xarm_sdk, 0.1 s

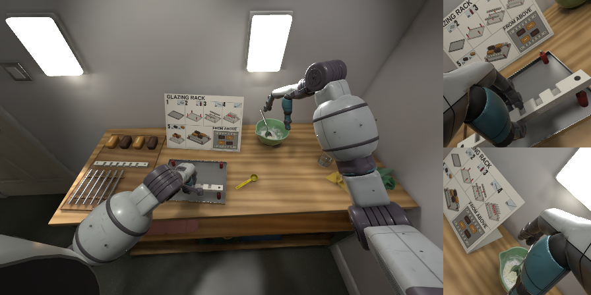R 741 -121 281, 0 0 -100, 82 57 0, 119, tips 21 -14 152, 30 130 154, 6 130 155. L 449 207 93, 1 1 -100, -99 -10 -1, 18, tips 21 -39 153, 33 -78 154, 10 -78 154. Base. Camera 110 14 726, 67 12 -73, 17 -99 0
right.set_servo_cartesian([740.7, -121.3, 280.6, 180.0, -0.2, 124.9])
right.set_gripper_position(850)
right.move_thumb(21.3, -13.5, 151.9)
right.move_index(29.9, 129.6, 153.6)
right.move_middle(5.8, 130.3, 154.5)
left.set_servo_cartesian([449.0, 207.1, 93.0, -179.2, 0.6, -84.1])
left.set_gripper_position(130)
left.move_thumb(21.4, -39.4, 152.7)
left.move_index(33.3, -77.9, 154.4)
left.move_middle(9.6, -78.2, 154.3)
base.move(0.0, 0.0, 0.0)

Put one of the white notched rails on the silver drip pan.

right.set_servo_cartesian([740.4, -121.3, 281.4, 180.0, -0.2, 124.9])
right.move_thumb(21.3, -13.4, 152.0)
right.move_index(30.0, 129.5, 153.6)
right.move_middle(5.7, 130.2, 154.5)
left.set_servo_cartesian([445.8, 209.2, 82.9, -178.9, 0.8, -83.9])
left.set_gripper_position(23)
left.move_thumb(23.4, -60.9, 145.3)
left.move_index(31.6, -66.1, 150.7)
left.move_middle(8.1, -66.4, 149.2)
base.move(0.0, -0.1, 0.0)
